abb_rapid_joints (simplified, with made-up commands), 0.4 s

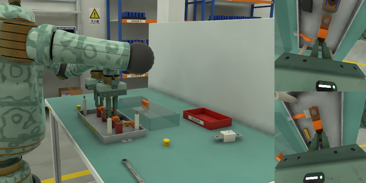R joints 91 23 -97 111 110 -101 31, 406 -50 69, 0 0 -100, -100 1 0, 12. L joints 60 28 -62 117 116 -142 -140, 407 105 67, 0 0 -100, -100 1 0, 12. Torso joints 285. Base. Camera 23 -1006 392, 45 86 -22, 89 -46 0
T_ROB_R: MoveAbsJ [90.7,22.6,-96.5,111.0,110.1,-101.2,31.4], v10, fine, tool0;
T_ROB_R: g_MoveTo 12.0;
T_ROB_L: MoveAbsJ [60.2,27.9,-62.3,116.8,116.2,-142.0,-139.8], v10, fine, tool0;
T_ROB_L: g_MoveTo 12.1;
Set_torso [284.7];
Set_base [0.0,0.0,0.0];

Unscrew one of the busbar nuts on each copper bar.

T_ROB_R: MoveAbsJ [87.0,22.9,-92.9,111.1,109.6,-105.5,-5.0], v40, fine, tool0;
T_ROB_R: g_MoveTo 0.0;
T_ROB_L: MoveAbsJ [64.6,29.7,-67.5,116.8,113.8,-134.2,-105.2], v60, fine, tool0;
T_ROB_L: g_MoveTo 0.1;
Set_torso [285.7];
